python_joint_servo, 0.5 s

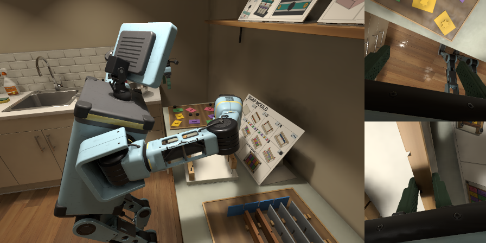R joints 125 14 -99 77 -80 86 -13, 553 -43 111, -1 0 -100, 97 -24 -1, 24. L joints 20 119 19 105 121 -94 22, 397 447 281, 0 0 -100, 0 -100 0, 110. Torso joints 416. Base. Camera 117 -729 674, 26 83 -49, 94 -33 -4
right.servo_j([2.178, 0.238, -1.720, 1.350, -1.388, 1.503, -0.235])
right.gripper.move(0.024)
left.servo_j([0.357, 2.069, 0.332, 1.837, 2.109, -1.638, 0.393])
left.gripper.move(0.110)
torso.move(0.416)
base.move(0.000, 0.000, 0.000)

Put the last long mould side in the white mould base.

right.servo_j([2.157, 0.237, -1.729, 1.351, -1.405, 1.485, -0.233])
right.gripper.move(0.000)
